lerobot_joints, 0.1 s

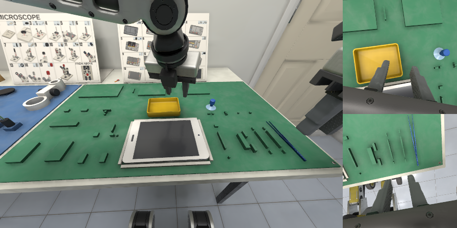R joints 127 70 -85 130 -53 111 -115, 260 -258 110, 0 0 -100, 4 -100 0, 30. L joints 130 17 -105 106 102 -69 70, 427 -17 84, 41 -14 -90, -30 -95 1, 40. Torso joints 163. Base. Head 0 41. Camera 124 0 259, 75 0 -66, 0 -100 0
{"right_j1.pos": 126.8, "right_j2.pos": 70.4, "right_j3.pos": -84.7, "right_j4.pos": 130.1, "right_j5.pos": -52.9, "right_j6.pos": 111.1, "right_j7.pos": -115.2, "right_grip.pos": 27, "left_j1.pos": 129.6, "left_j2.pos": 16.8, "left_j3.pos": -104.9, "left_j4.pos": 105.7, "left_j5.pos": 101.9, "left_j6.pos": -68.5, "left_j7.pos": 70.0, "left_grip.pos": 37, "t1.pos": 162.6, "forward.pos": 0.0, "left.pos": 0.0, "turn_left.pos": 0.0, "pan.pos": 0.0, "tilt.pos": 41.4}

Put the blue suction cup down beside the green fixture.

{"right_j1.pos": 126.8, "right_j2.pos": 70.3, "right_j3.pos": -84.8, "right_j4.pos": 130.1, "right_j5.pos": -52.9, "right_j6.pos": 111.1, "right_j7.pos": -115.1, "right_grip.pos": 27, "left_j1.pos": 132.2, "left_j2.pos": 28.5, "left_j3.pos": -105.4, "left_j4.pos": 114.4, "left_j5.pos": 102.7, "left_j6.pos": -70.3, "left_j7.pos": 66.7, "left_grip.pos": 37, "t1.pos": 163.2, "forward.pos": 0.1, "left.pos": 0.0, "turn_left.pos": 0.0, "pan.pos": 0.0, "tilt.pos": 41.3}
